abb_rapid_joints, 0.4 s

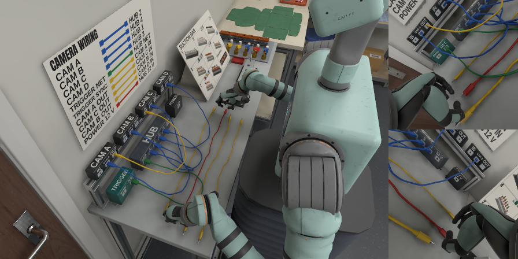R joints -18 25 4 132 46 -88 39, 316 -326 31, -1 0 -100, 100 -5 -1, 10, tips 14 23 90, 15 55 92, 6 37 62. L joints -14 28 -17 133 31 -88 54, 311 242 14, 0 1 -100, -100 -1 0, 10, tips 15 -23 91, 15 -55 92, 6 -36 62. Torso joints 330. Base. Camera 130 573 829, 24 -65 -72, -93 -35 0
T_ROB_R: MoveAbsJ [-17.5,25.5,3.9,131.7,45.8,-87.8,38.5], vmax, fine, tool0;
T_ROB_R: g_MoveTo 10.0;
T_ROB_R: Set_thumb [14.5,23.4,90.5];
T_ROB_R: Set_index [14.8,55.2,91.7];
T_ROB_R: Set_middle [5.6,36.7,62.1];
T_ROB_L: MoveAbsJ [-14.2,28.4,-16.6,133.3,30.7,-88.0,54.2], vmax, fine, tool0;
T_ROB_L: g_MoveTo 9.6;
T_ROB_L: Set_thumb [14.6,-23.5,90.6];
T_ROB_L: Set_index [14.8,-54.9,91.6];
T_ROB_L: Set_middle [5.7,-36.5,61.9];
Set_torso [329.6];
Set_base [0.0,0.0,0.0];

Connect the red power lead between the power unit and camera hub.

T_ROB_R: MoveAbsJ [-18.8,24.0,2.1,127.4,40.7,-80.1,35.0], vmax, fine, tool0;
T_ROB_R: g_MoveTo 10.2;
T_ROB_R: Set_thumb [14.6,23.5,90.5];
T_ROB_R: Set_index [14.8,55.3,91.7];
T_ROB_R: Set_middle [5.6,36.7,62.2];
T_ROB_L: MoveAbsJ [-13.4,24.1,-21.1,131.3,24.8,-88.1,55.0], vmax, fine, tool0;
T_ROB_L: g_MoveTo 9.8;
T_ROB_L: Set_thumb [14.6,-23.3,90.7];
T_ROB_L: Set_index [14.8,-55.0,91.6];
T_ROB_L: Set_middle [5.7,-36.5,62.0];
